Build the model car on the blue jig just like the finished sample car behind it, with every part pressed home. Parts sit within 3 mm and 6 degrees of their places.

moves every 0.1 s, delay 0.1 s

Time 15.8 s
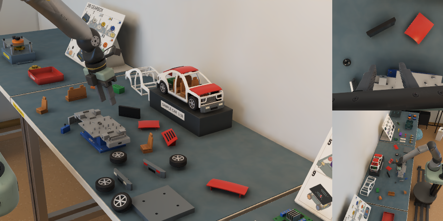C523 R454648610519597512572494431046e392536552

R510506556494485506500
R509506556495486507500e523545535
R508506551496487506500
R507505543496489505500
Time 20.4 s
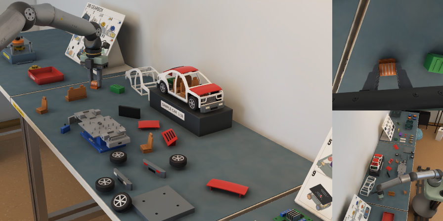C523 R428667702500600500590500456031e380579632

hold
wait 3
R500489498
R502479493500501500500
R506475476500503500500
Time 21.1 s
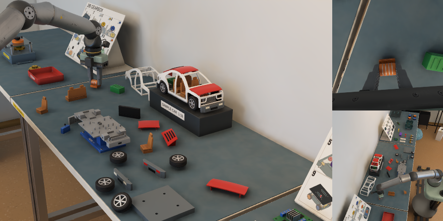C523 R428662701500600500590500456031e379576630

R510479458500504501500
R513483447500506500500
R514489442500507500500
R514492440499506500500e498466474
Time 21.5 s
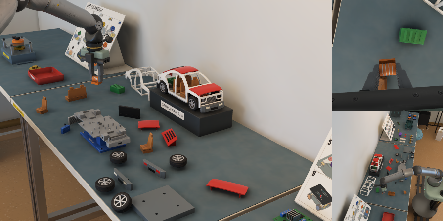C523 R434655679500600501586500448031e378557619

R514492439499507500500e498471474
R514493440499507500500e501474473
R515493439499507500500e502477473
R515492440500507501500e503479473
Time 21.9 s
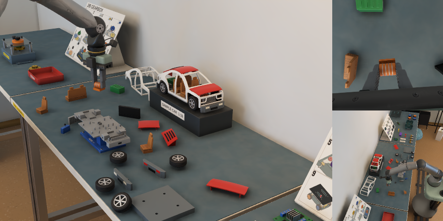C523 R439652656500600500581500441031e378547610

R514492440500506501500
R515492440499506500500
R514493440499507500500
R514493440500507500500
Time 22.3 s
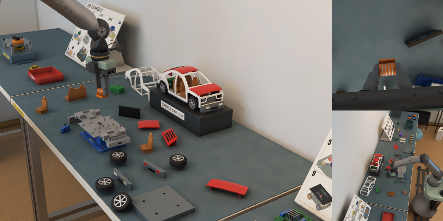C523 R446649629500600500574500433031e380538598

R515493440500507500500
R515492440499507500500
R515492440499507500500
R514493440500506500500
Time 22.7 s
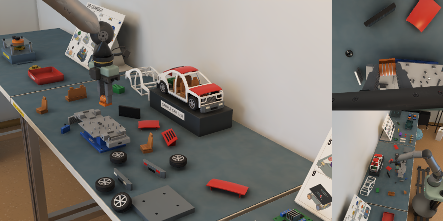C523 R452646602500600500567500425031e382533586

R515493440500506500500e506496482
R514494440499507500500
R513496443499507500500
R512504451500505500500
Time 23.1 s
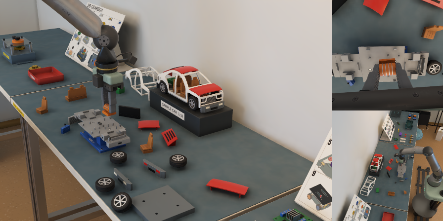C523 R459643575500600500558500419031e385531577

R509512463500504500500
R505516479
R502514492
R501509499
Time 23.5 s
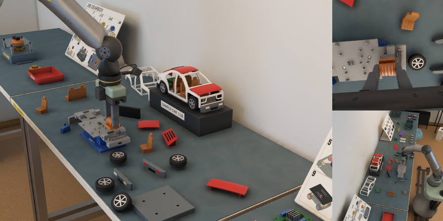C523 R462648561500600500555500416031e392534573

hold
hold
R500499500
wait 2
R500504500
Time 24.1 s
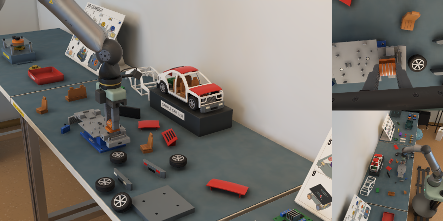C523 R462649561500600500555500416031e392534573

R500507500500501499500
R500508500
R500507500500500500500
R500507499
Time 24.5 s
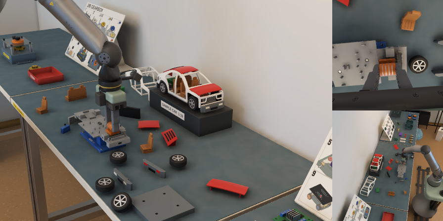C523 R462652561501600500554499416031e393535573

R500507500
R500504500
hold
R500500500
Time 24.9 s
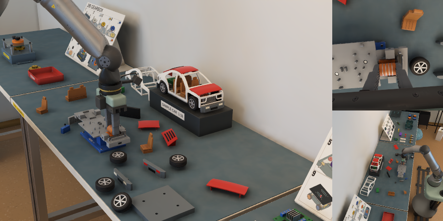C523 R462654561500600500554500416031e395536573

hold
R500499500
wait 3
R500500500500500500510
R500500500500500500506
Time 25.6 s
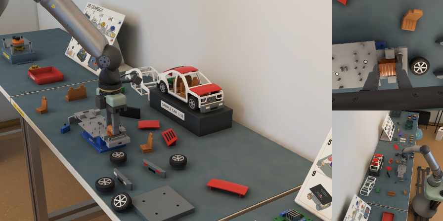C523 R462654561500600500554500416031e395535573

hold
hold
R500495500
R500486500
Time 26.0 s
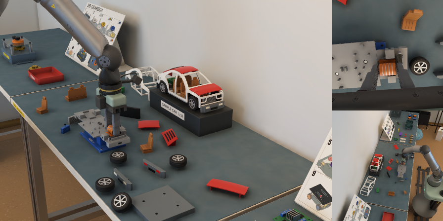C523 R462653561500600500554500416037e394535573

R498476502500501500500
R495470506500504500500
R488473516500511500500
R478484529500521500500
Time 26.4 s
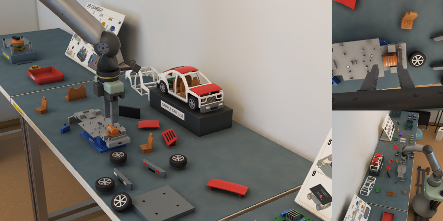C523 R460642563501600500550499413037e388532572

R469497540500528500529e473492515
R465507545500532501500e475495519
R464513547500533501500e478498519
R464514546500534500500e478500519
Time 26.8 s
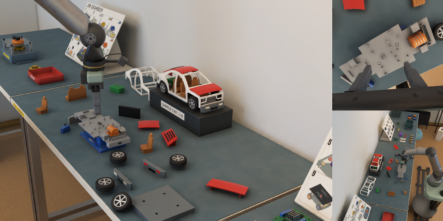C523 R447642581500600500508500400066e377528578

R464514546500534500500e478501520
R464514546501533500500e479502521
R468513542501530500500
R472511536500526500500
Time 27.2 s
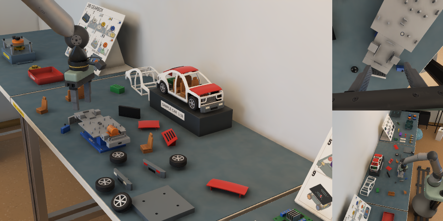C523 R429649604501600500454500411066e365528589

R479508528500520501500
R486505519501514500500
R492503510501508500500
hold
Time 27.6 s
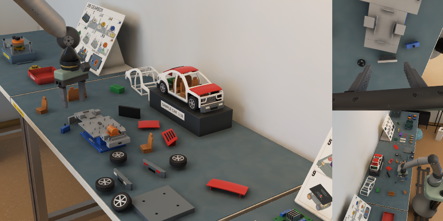C523 R422652613500600500435500424066e360530594

R500500501
hold
R500500500
R500505500
R500515500
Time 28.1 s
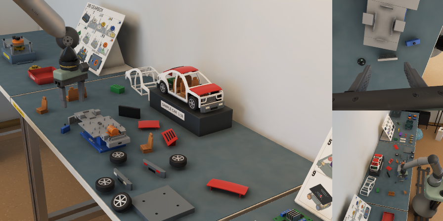C523 R422652613500600500434500424066e360530594

R500521500
R500523500
R500520500
R500516500
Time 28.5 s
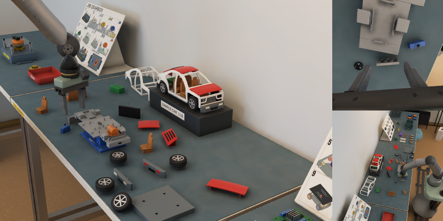C523 R422660613500600500435500424066e364533598

R500510499
R500506499
R500503500
R500502501
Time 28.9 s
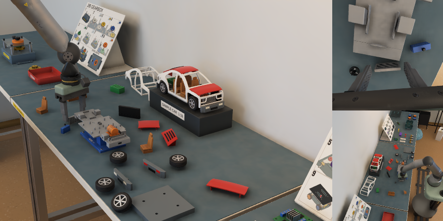C523 R422665613500600500435500424066e367536601

hold
hold
R500500500500500500460
R500500500500500500460
